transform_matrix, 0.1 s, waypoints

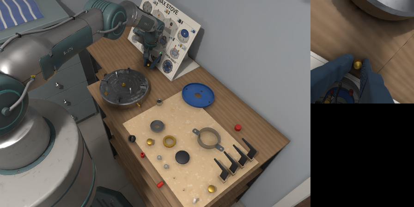R 701 270 12, -5 17 -98, -26 95 18, 21. Camera 70 -460 893, 43 45 -78, 72 -69 -1
matrix: -0.965 -0.257 -0.046 0.701 -0.261 0.950 0.171 0.270 0.000 0.177 -0.984 0.012; gripper: 0.021

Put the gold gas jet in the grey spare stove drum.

matrix: -0.967 -0.250 -0.044 0.701 -0.253 0.952 0.170 0.270 -0.001 0.176 -0.984 0.008; gripper: 0.017
